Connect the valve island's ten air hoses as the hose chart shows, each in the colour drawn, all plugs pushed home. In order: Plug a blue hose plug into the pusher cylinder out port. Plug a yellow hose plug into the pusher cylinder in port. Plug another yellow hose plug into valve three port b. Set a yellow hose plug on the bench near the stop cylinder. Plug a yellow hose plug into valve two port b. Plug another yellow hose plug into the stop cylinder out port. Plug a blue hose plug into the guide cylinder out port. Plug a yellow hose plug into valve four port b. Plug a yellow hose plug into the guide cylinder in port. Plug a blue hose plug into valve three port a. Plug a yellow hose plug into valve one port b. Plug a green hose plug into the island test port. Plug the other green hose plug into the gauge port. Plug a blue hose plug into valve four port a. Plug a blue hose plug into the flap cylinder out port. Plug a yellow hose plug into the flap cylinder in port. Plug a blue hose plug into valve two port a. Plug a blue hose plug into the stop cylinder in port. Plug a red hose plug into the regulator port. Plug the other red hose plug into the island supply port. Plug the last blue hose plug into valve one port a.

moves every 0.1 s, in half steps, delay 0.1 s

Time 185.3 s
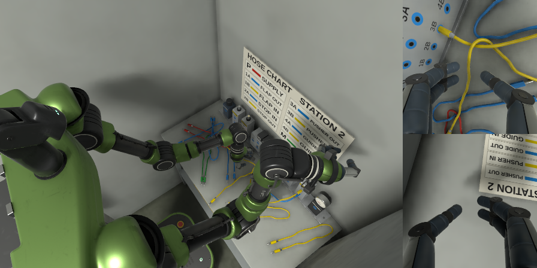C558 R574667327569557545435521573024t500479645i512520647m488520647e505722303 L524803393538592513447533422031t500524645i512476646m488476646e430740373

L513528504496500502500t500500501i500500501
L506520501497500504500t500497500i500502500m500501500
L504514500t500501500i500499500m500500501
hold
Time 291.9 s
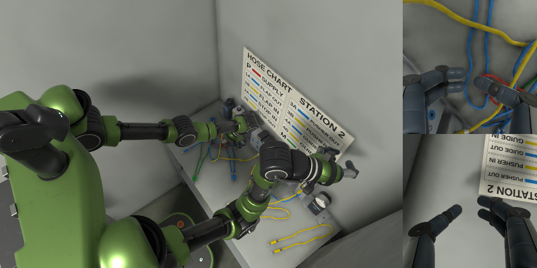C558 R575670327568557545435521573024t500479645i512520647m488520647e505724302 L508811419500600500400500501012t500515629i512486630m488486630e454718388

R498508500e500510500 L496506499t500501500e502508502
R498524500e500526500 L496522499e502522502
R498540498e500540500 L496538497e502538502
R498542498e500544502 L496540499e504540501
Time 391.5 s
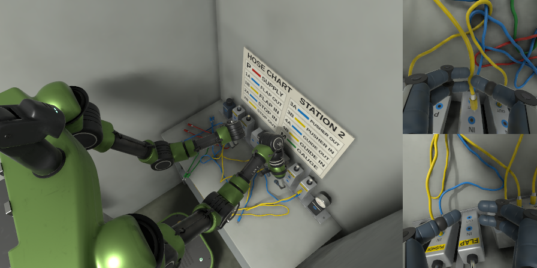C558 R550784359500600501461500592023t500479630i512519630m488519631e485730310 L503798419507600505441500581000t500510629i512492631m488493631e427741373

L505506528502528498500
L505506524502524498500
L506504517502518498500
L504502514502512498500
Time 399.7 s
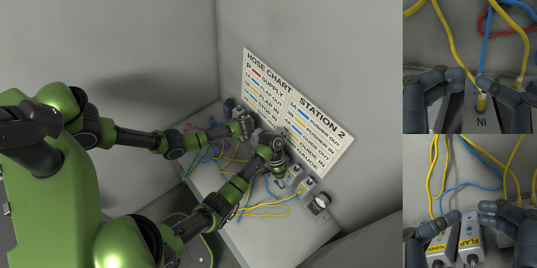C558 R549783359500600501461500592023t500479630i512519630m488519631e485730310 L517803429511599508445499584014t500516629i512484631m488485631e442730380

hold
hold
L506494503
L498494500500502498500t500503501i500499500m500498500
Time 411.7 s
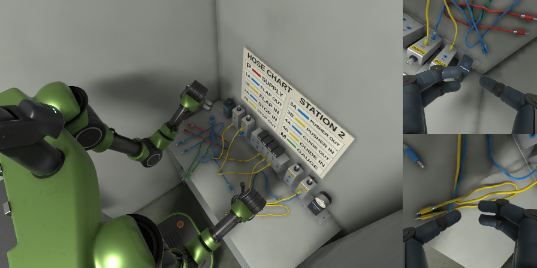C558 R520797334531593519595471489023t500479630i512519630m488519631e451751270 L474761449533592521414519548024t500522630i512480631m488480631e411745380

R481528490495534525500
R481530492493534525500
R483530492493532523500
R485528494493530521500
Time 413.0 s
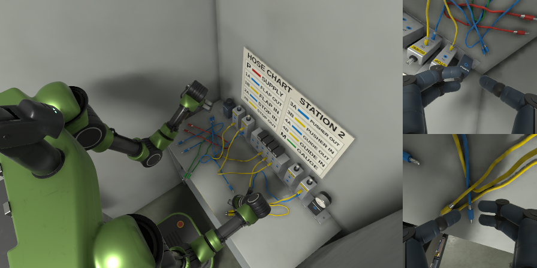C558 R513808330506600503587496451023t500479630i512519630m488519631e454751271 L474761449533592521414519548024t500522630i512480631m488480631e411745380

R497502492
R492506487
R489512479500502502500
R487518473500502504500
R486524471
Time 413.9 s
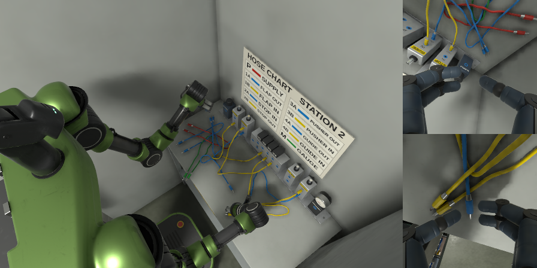C558 R510815324503600504587499451023t500479630i512519630m488519631e450751268 L474761449533592521414519548024t500522630i512480631m488480631e411745380

R498530498m500499500
R498524500t500501500i500499500
R500516502
R503510506502502500500
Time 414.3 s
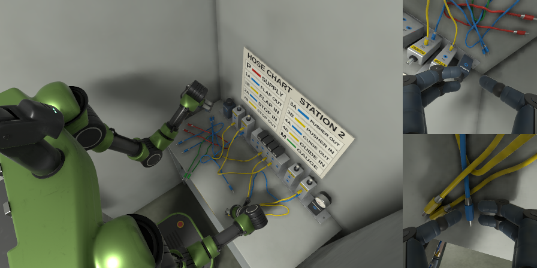C558 R509821323503600503587499451022t500480629i512519630m488519631e450751268 L474761449533592521414519548024t500522630i512480631m488480631e411745380

R505504507
R505504509i500499500m500499500
R507504511500500500500
hold
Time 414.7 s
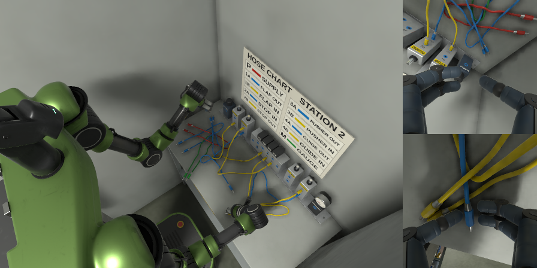C558 R510822325503600504587500450020t500482629i512518630m488518631e451751269 L474761449533592521414519548024t500522630i512480631m488480631e411745380

hold
hold
Rt500499502
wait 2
R500504500t500498502
R500504502t500503501i500496500m500496500
Rt500504501m500495500
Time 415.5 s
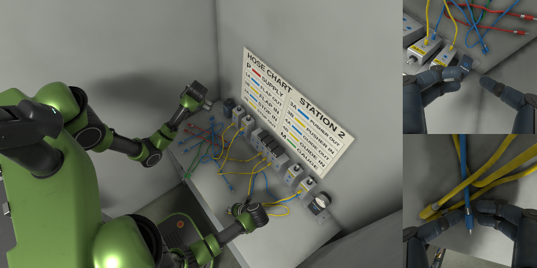C558 R511822326503600504587500450018t500482629i512518630m488518631e452751270 L474761449533592521414520548024t500522630i512480631m488480631e411745380

R500506502t500504501i500495501m500495500
Rt500504501i500495500m500495500
Rt500499501i500495500m500499500
Ri500495500
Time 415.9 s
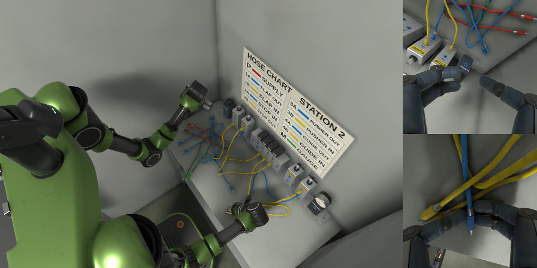C558 R511822326503600504587500450009t500487629i512513631m488513631e453751270 L474761449533592521414520548024t500522630i512480631m488480631e411745380

Rt500501500i500499499m500498499
R500504498t500504499i500498498m500497499
Rt500506497i500496497m500495498
Rt500507497
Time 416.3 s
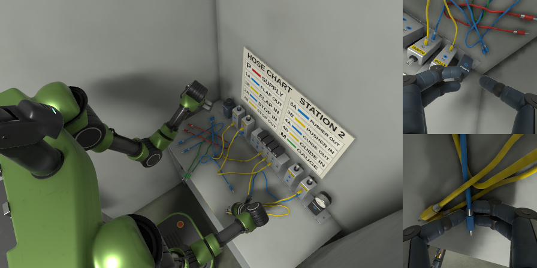C558 R511822326503600504587500450008t500487628i512511631m488513630e453751270 L474761449533592521414519548024t500522630i512480631m488480631e411745380

hold
Rm500495498
hold
R500500496
R499496494
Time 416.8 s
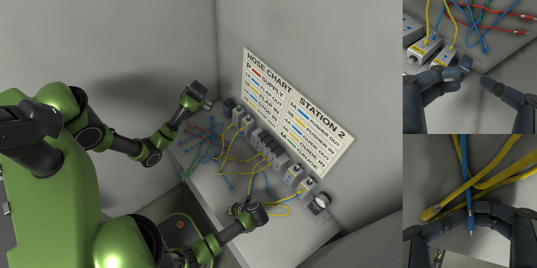C558 R511822326503600504587500450007t500488628i512511630m488512630e453751270 L474761449533592521414519548024t500522630i512480631m488480631e411745380

R497492492
R495486491
R493482489
R493482491
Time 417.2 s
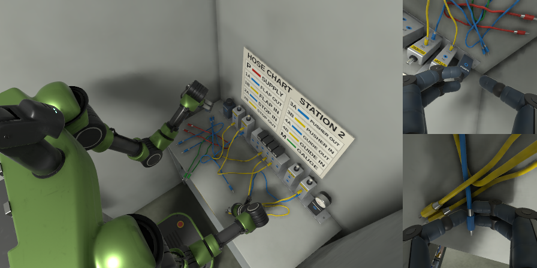C558 R511820325503600504587500450007t500488628i512511630m488513630e452751270 L474761449533592521414519548024t500522630i512480631m488480631e411745380

hold
hold
hold
hold
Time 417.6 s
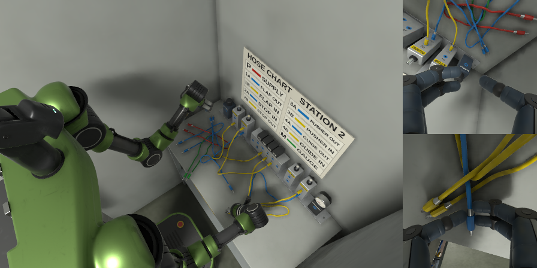C558 R510819325503600504587500450007t500488628i512511630m488513630e451751269 L474761449533592521414519548024t500522630i512480631m488480631e411745380

hold
R498498498
R496494499500496500500t500509495i500493496m500492496
R492488501498490500500t500510493i500492495m500491495
R487478506498482500500i500491495m500490495
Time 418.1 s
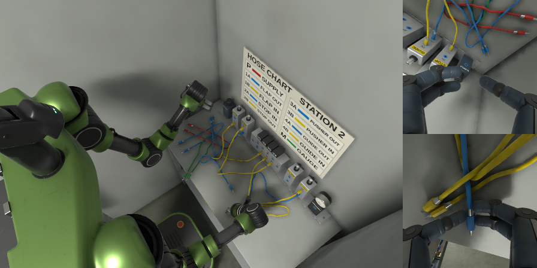C558 R510819325503600504587500450007t500488628i512511630m488513630e451751269 L474761449533592521414519548024t500522630i512480631m488480631e411745380

R481468510498474498500t500510494
R477462513499468492500
R475462513502468488500
R477466513506468483500
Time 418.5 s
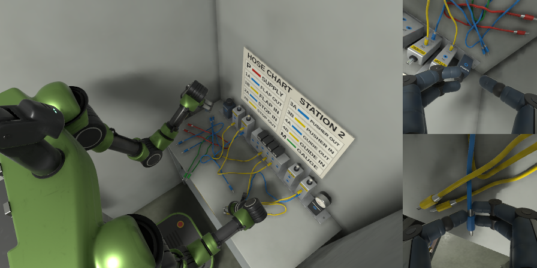C558 R507814326504600503593497464006t500489627i512511630m488512630e450751269 L474761449533592521414519548024t500522630i512480631m488480631e411745380

R482470514508470481500
R484472516507470479500
R486474518507470479500
R488474518507470479500
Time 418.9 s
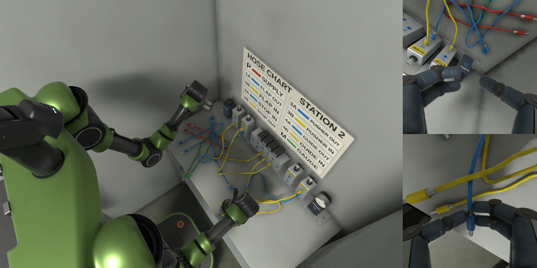C558 R504808329515599509598487482006t500489627i512511630m488512630e446751266 L474761449533592521414519548024t500522630i512480631m488480631e411745380

R488476518505468479500
R490474519503468479500
R491476521501468480500
R491478521501470480500
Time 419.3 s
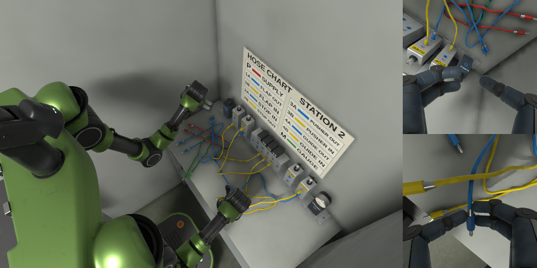C558 R503804333525596516597475501006t500489627i512511630m488512630e444751264 L474761449533592521414519548024t500522630i512480631m488480631e411745380

R491480521499470478500
R491480521499470478500
R493478521499468478500
R493478523497468478500
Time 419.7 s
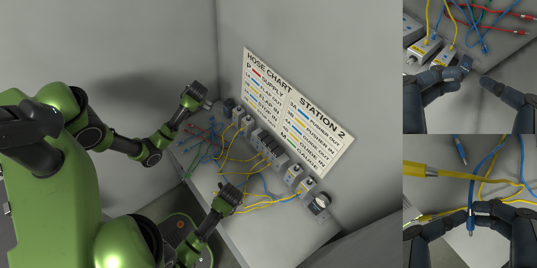C558 R501800337534592521591462519006t500489627i512511631m488512630e443751263 L474761449533592521414519548024t500522630i512480631m488480631e411745380

R495478523495470478500
R495478523495470478500
R495478521495470478500
R497478521495470476500
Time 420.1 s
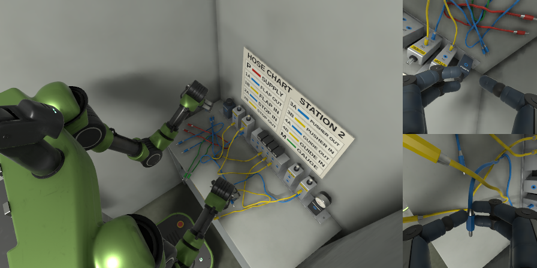C558 R501796342542587526579451537005t500489627i512511631m488512630e444751263 L474761449533592521414519548024t500522630i512480631m488480631e411745380

R499476520493472477500
R500480516494478481500
R499488510497486488500
hold
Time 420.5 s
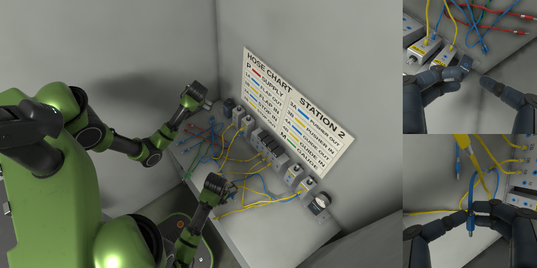C558 R501792346548582531564443551005t500489627i512511631m488512630e444751263 L474761449533592521414519548024t500522630i512480631m488480631e411745380

hold
hold
hold
hold
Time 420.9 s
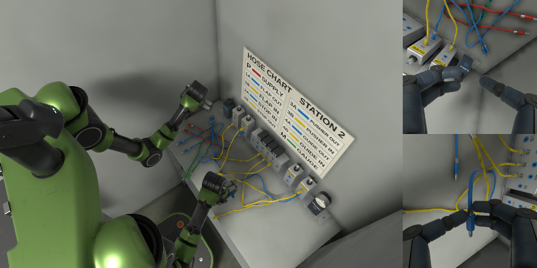C558 R501791346549581532561442553005t500489627i512511631m488512630e444751263 L474761449533592521414519548024t500522630i512480631m488480631e411745380

hold
R498500496
hold
hold
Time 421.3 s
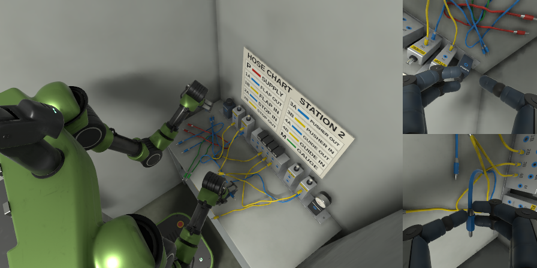C558 R501792346549581532561442553005t500489627i512511631m488512630e444751263 L474761449533592521414519548024t500522630i512480631m488480631e411745380

hold
R501492508497490492500
R502484516494480485500
R503478522491474477500
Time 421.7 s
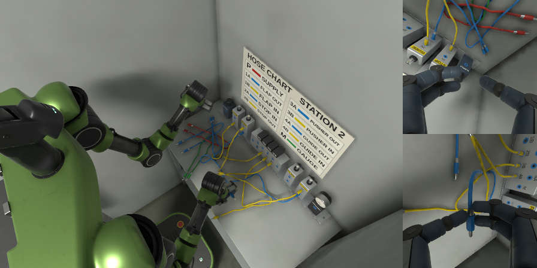C558 R501791347550580532558441556005t500489627i512511631m488512630e444751263 L474761449533592521414519548024t500522630i512480631m488480631e411745380

R503476524489474475500
R505476524489474475500
R507476525487474477500
R509476525485472478500
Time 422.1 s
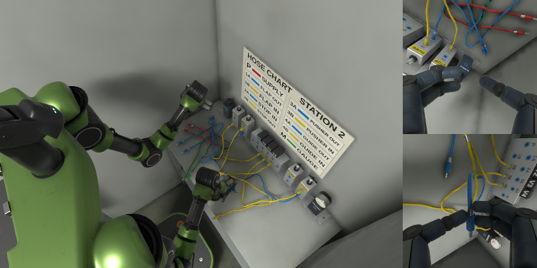C558 R502787352556575536539438568005t500489627i512511631m488512630e445751265 L474761449533592521414519548024t500522630i512480631m488480631e411745380

R511474527485472478500
R513476527483474480500
R516476528483474480500
R516478528481474480500
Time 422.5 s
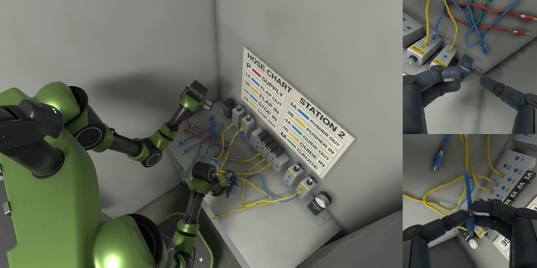C558 R505782357559571538518442579005t500489627i512511631m488512630e447751269 L474761449533592521414519548024t500522630i512480631m488480631e411745380

R518476528480474482500
R520478528478474485500
R520478528478474487500
R520478528476474489500
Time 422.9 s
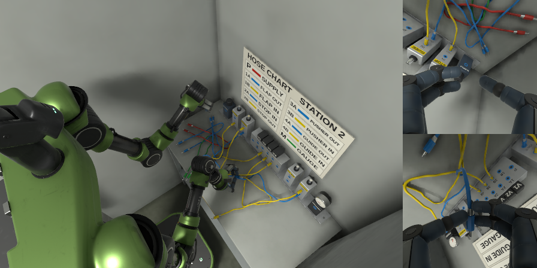C558 R508778362560570539499452588005t500489627i512511631m488512630e449751275 L474761449533592521414519548024t500522630i512480631m488480631e411745380

R522478530475474491500
R524478529473474493500
R528480531473476497500
R528482531474476501500
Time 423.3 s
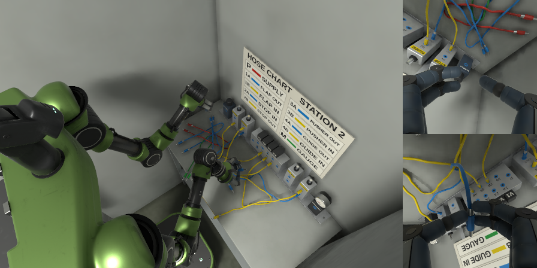C558 R513775368557573537481467593005t500489627i512511631m488512630e451750283 L474761449533592521414519548024t500522630i512480631m488480631e411745380

R528482531474476503500
R530482531472476505500
R530482529473476507500
R528486527477478509500
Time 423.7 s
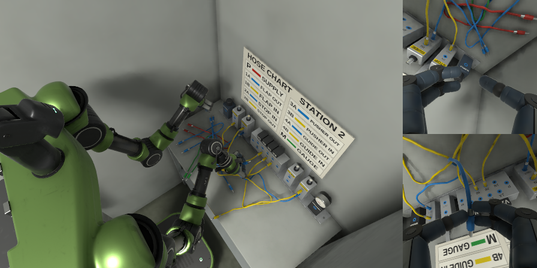C558 R518772374550580532468483593005t500489627i512511631m488512630e455747293 L474761449533592521414520548024t500522630i512480631m488480631e411745380

R523488521483482506500
R518490516486486504500
R513492510490490503500
hold
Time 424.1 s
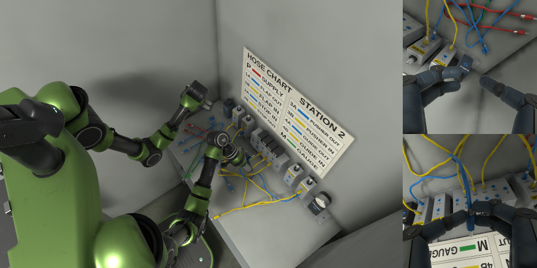C558 R522771378543586528458492591005t500489627i512511631m488512630e459744300 L474761449533592521414520548024t500522630i512480631m488480631e411745380

hold
R500498498500498500500
hold
hold
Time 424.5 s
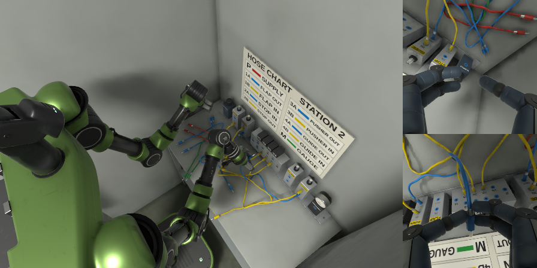C558 R523770379542587527457493590005t500489627i512511631m488512630e460743302 L474761449533592521414520548024t500522630i512480631m488480631e411745380

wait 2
R498504498 L500502498
R498514498e502514502 L498514496e500514500
R500530498e502530502 L498530496e500532500
R500546496e502546502 L498546496e500546500
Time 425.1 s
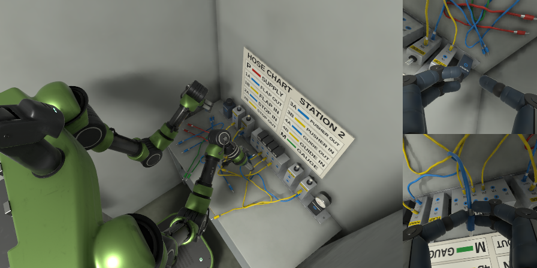C558 R523771379542586527456493590005t500489627i512511631m488512630e460743302 L474762449533592521414520548024t500522630i512480631m488480631e411746379

R500558498e500550500 L500556498e498552498
R500560498e500550500 L500558498e498552498
R500554498e500550500 L500552498e500550500
R498546496e500550502 L500546498e502550502
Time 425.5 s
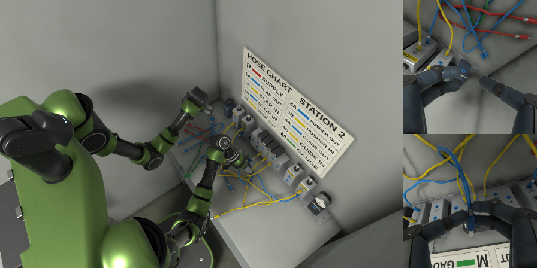C558 R523781379542587527456493590005t500489627i512511631m488512630e460752302 L474771449533592521414520548024t500522630i512480631m488480631e411755379

R498546496e500550502 L500548498e502550502
R500548498e500550502 L500548498e500550500
R500548498e502548502 L500548498e500550500
R500548498e502548502 L500548498e500550500
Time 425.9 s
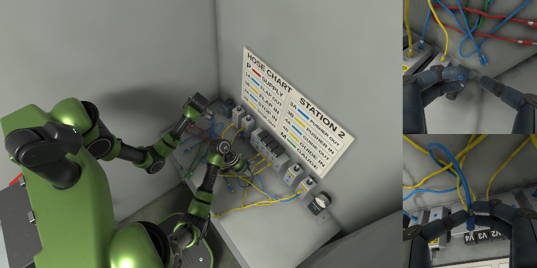C558 R523790379542587527456493590005t500489627i512511631m488512630e460761301 L474781449533592521414520548024t500522630i512480631m488480631e411764379

R500546498e500548502 L500546498e502550500
R500538498e502548504 L498538496e504548503
R500524498e502536504 L498522496e504536503
hold
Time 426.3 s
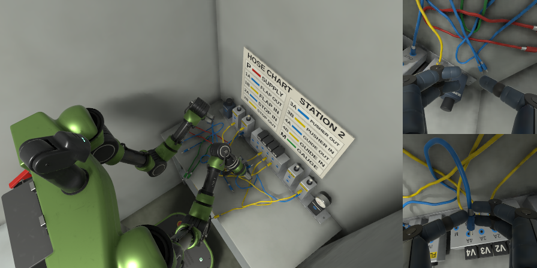C558 R523799379542587527456493590005t500489627i512511631m488512630e460770302 L474789449533592521414520548024t500522630i512480631m488480631e411773379

hold
hold
hold
R500500496
hold
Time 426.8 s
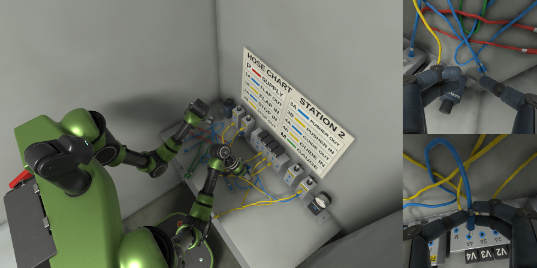C558 R523800379542587527456493590005t500489627i512511631m488512630e460773302 L473790449533592521414520548024t500522630i512480631m488480631e411775380

R504500500498500502500
R509498505495498505500 L500498498
R518498512491496509500
R526498517486492516500
R533500522482492520500
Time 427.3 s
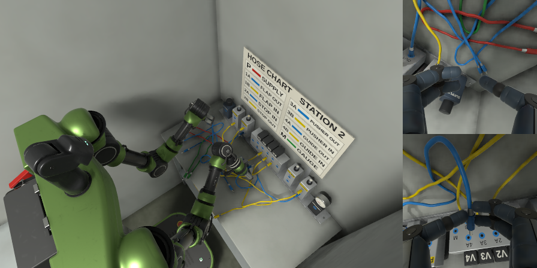C558 R525800380538589524455495589005t500489627i512511631m488512630e463770306 L473790449533592521414520548024t500522630i512480631m488480631e411775380

R535498524482490520500
R535498526482490520500
R533498524483490522500
R533498524483490522500
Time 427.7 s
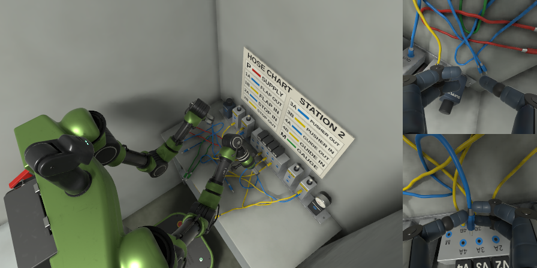C558 R530800384526595517451498587005t500489627i512511631m488512630e469764314 L474790449533592521414520548024t500522630i512480631m488480631e411775380

R533498524485490522500
R533498522486490520500
R529498519488490518500
R522500511490492515500
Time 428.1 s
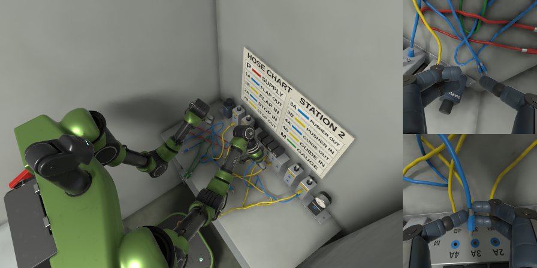C558 R536801389512599507446500584005t500489627i512511631m488512630e478754324 L474790449533592521414520548024t500522630i512480631m488480631e411775380

R515500506493496511500
R508500503497498506500
hold
hold
